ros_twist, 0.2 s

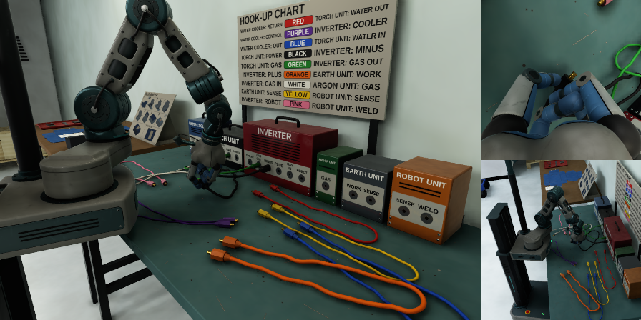R 384 160 45, -12 34 -93, 94 34 0, 17, tips 0 -13 156, -13 0 127, 0 23 160, 24 0 97. Base. Camera 138 -742 391, 37 88 -28, 92 -39 -2

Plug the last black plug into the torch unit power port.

twist: {linear: {x: -0.001, y: 0.040, z: -0.027}, angular: {x: 0.50, y: 0.07, z: -0.98}}
gripper: {position: 0.002}
thumb: {thumb_x: 0.000, thumb_y: 0.000, thumb_z: 0.000}
index: {index_x: 0.000, index_y: 0.000, index_z: 0.000}
middle: {middle_x: 0.000, middle_y: 0.000, middle_z: 0.000}
ring: {ring_x: 0.000, ring_y: 0.000, ring_z: 0.000}
cmd_vel: {linear: {x: 0.000, y: 0.000}, angular: {z: 0.00}}
